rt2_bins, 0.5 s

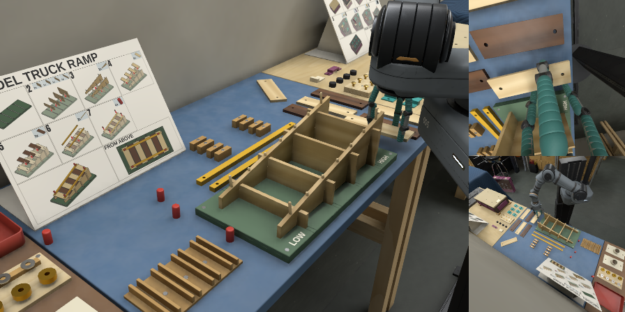R 82 -394 26, 0 -1 -100, -99 14 0, 75. Base. Camera 487 691 572, -1 -87 -50, -100 1 0

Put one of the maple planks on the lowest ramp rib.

0 128 128 167 128 128 128 124 128 128 128
